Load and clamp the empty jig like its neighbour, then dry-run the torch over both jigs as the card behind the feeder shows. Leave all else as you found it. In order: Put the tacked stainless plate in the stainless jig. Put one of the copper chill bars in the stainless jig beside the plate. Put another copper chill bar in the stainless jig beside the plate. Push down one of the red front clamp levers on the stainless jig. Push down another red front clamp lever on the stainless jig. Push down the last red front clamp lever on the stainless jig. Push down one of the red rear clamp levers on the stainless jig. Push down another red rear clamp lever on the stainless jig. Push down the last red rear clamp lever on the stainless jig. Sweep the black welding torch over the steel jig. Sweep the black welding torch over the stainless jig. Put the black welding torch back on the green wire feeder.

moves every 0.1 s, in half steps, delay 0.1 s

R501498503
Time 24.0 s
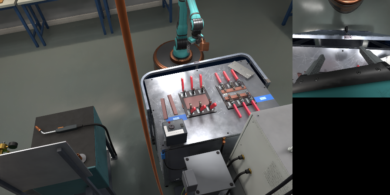C551 R572795604500600500589500545110

B504498500
B515492500
B529485500
B540479499
B547475499
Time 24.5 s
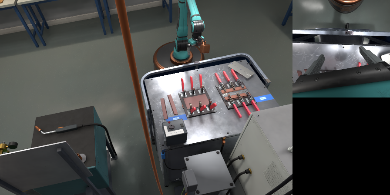C551 R572795595500600500589500545110

B548475499
B544477500
B535482500
B523488500
hold
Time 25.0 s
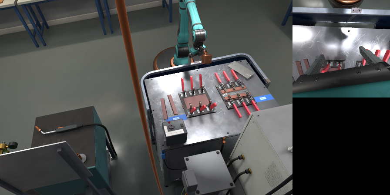C551 R571795569500600500589500545110

hold
hold
hold
hold
hold
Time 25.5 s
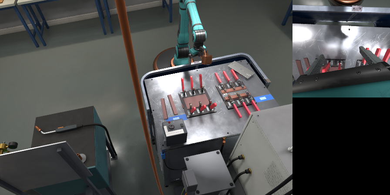C551 R571795568500600500589500545110

hold
R525504504500498500500
R555510503
R589518506500494500500
R611522508500494500500
R623526510500492500500
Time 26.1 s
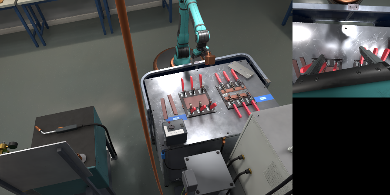C551 R579796568500600500589500546110

R628526510500494500500
R629528508499492497500
R629528508499492497500
R628528510
R628526510501494498500
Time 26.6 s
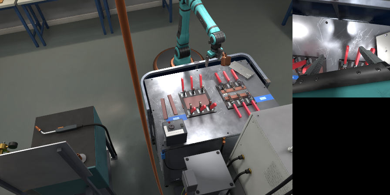C551 R606802569499600500586501551110

R629528508501492498500
R629526508501492498500
R629528508500492500500
R629526508498494499500
R629528508499494497500
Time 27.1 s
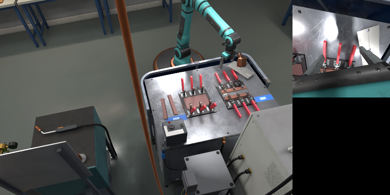C551 R633809570499600500583501556110

R629526508499492497500
R624526508501492498500
R618524507
R594520506501496498500
R565514504501496498500
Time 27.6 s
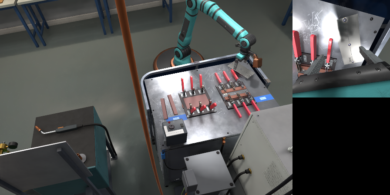C551 R660815571499600500580501560110

R535506502
hold
hold
hold
hold
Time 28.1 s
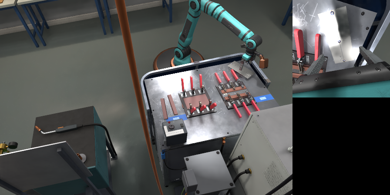C551 R669817572500600500579500562110

hold
R497496501
R495494502
hold
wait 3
R500522500
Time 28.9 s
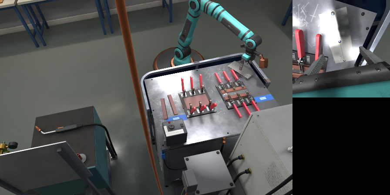C551 R669816572500600500579500562110

R500546500
R501562498
R498558499
R498548499
R497536501
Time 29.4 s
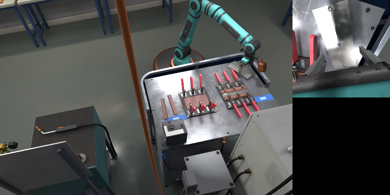C551 R669826571500600500579500562110

R497522501
hold
hold
hold
R499498502500500500460
R499498502500500500460
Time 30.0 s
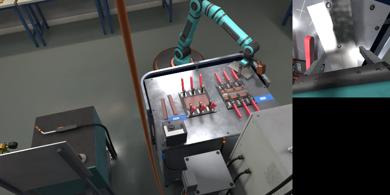C551 R669831571500600500579500562110

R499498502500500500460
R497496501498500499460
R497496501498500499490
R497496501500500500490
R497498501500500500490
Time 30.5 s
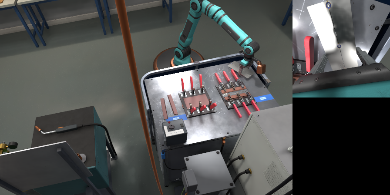C551 R669831571500600500579500561089

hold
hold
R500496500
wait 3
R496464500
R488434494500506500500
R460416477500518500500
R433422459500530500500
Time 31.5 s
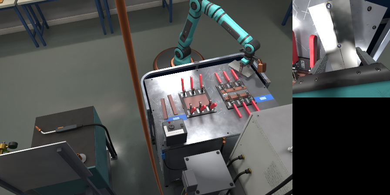C551 R668824571500600500580500560090

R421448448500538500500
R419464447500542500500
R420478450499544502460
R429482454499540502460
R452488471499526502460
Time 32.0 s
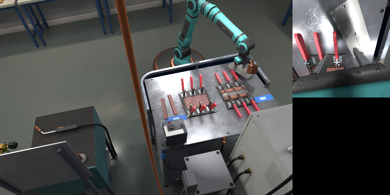C551 R652815560500600500594500534063

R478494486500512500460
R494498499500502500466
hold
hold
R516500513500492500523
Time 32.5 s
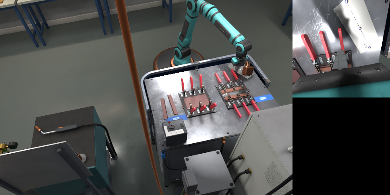C551 R648814557500600500596500527000

R535502525500482500540
R555506537500470500540
R567508546500462500540
R571510550500460500540
R571508550500460500540
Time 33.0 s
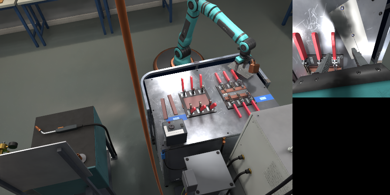C551 R657816563500600500590500544075

R559506542498468499526
R544504532498476499500
R526502520501486498500
hold
hold
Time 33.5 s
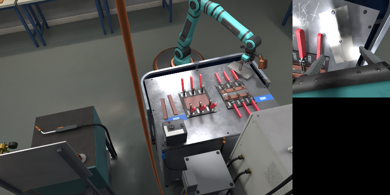C551 R668817571500600500579500561109

hold
hold
R497520501
R497544501
R498560499
R498558499
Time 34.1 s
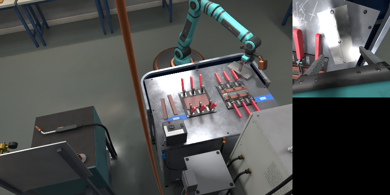C551 R668820571500600500579500561109

R499546502
R499534502
R499520502
hold
R497500501
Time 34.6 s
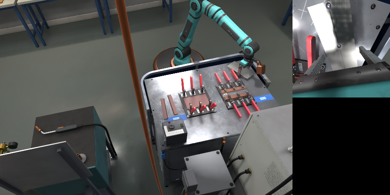C551 R668830570500600501579500561109

hold
R497498501498500499460
R497498501500500500460
R499498502500500500460
R499496502500500500460
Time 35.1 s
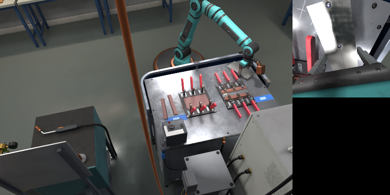C551 R668831570500600500579500561089

R499496502500500500490
R497496501500500500490
R497496501500500500490
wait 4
R501476503
R501454503
R490430497500506500500
R475420487500514500500
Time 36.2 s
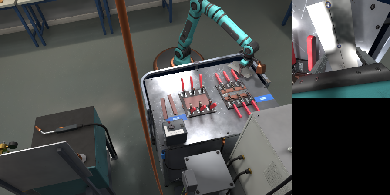C551 R669828571500600500579500561089

R448432469500526500500
R429452454500536500500
R417470446500542500500
R416478445500546500500
R416480445499546502500
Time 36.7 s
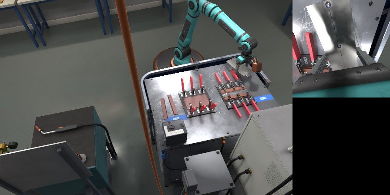C551 R658816564501600500590499544089

R416480445499546502500
R414480444501544503500
R414480444502544501500
R412482443500544500500
R414482444499546502500
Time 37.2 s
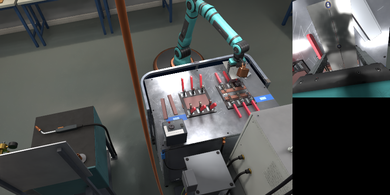C551 R640813552500600500599500511089

R414480444499546502500
R414480444499546502500
R414482444500544500500
R414482444500544500500
R414482444500544500500
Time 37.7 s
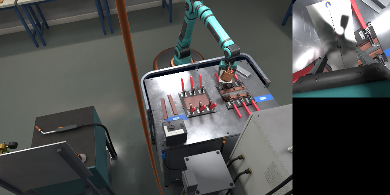C551 R621810540501600500597499477089

R414482444501544503500
R414480444501544503500
R417480446499546502500
R421482448500546500500
R424484452500544500500
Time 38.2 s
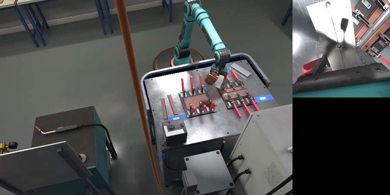C551 R601806526500600500582500443089

R416488445500542500500
R409490442499542502500
R409494440500542500500
R416496445500544500500
R420498450500544500500
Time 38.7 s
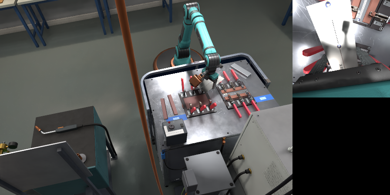C551 R584805515500600500562500421089

R422498451499544502500
R418498449499544502500
R421498448500542500500
R433498456500536500500
R448498466500528500500
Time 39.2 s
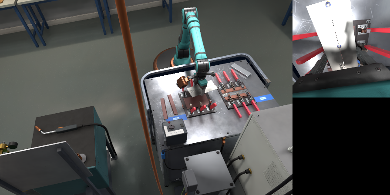C551 R566805504500600500532500405089

R471496483
R488494494500508500500
hold
R501494503
hold
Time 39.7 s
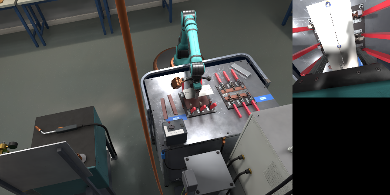C551 R560806499500600500520500402089

hold
hold
hold
R504494505
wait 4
R500526504
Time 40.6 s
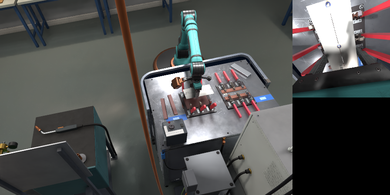C551 R560806500500600500520500402089

R499558506
R499592506
R500606504
R501596503
R501578503
